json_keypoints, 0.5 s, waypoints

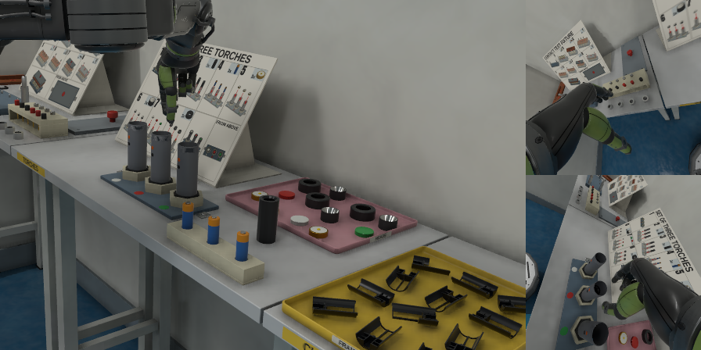R 367 -375 168, 1 1 -100, 72 70 1, 27, tips 15 18 124, 15 76 125, 6 43 74, -10 39 64, -21 39 58. L 390 216 181, 0 -1 -100, -100 0 0, 96, tips 15 12 123, 21 -106 124, 4 -106 125, -13 -107 122, -28 -104 102. Base. Camera -569 -1053 422, 85 43 -31, 47 -88 7
{"right": {"points": [366.2, -375.7, 287.7, 350.0, -391.1, 167.5, 383.7, -358.4, 167.9], "thumb": [14.5, 17.8, 124.2], "index": [14.8, 76.2, 125.3], "middle": [6.3, 43.4, 74.2], "ring": [-9.7, 39.3, 64.5], "little": [-21.1, 38.7, 58.3]}, "left": {"points": [390.0, 216.3, 301.2, 332.1, 215.5, 181.1, 448.1, 215.5, 181.2], "thumb": [15.0, 12.0, 123.1], "index": [21.1, -105.7, 124.2], "middle": [4.0, -106.2, 125.3], "ring": [-12.6, -106.9, 121.5], "little": [-28.1, -104.4, 102.2]}, "base": [0.0, 0.0, 0.000]}

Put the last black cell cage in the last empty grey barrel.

{"right": {"points": [313.5, -559.8, 272.3, 293.0, -571.2, 152.3, 333.8, -546.9, 152.4], "thumb": [14.4, 17.6, 124.2], "middle": [6.3, 43.4, 74.4], "ring": [-9.7, 40.0, 66.4], "little": [-21.1, 38.8, 59.8]}, "left": {"points": [389.4, 215.7, 301.8, 331.6, 215.1, 181.7, 447.6, 215.0, 181.9]}}
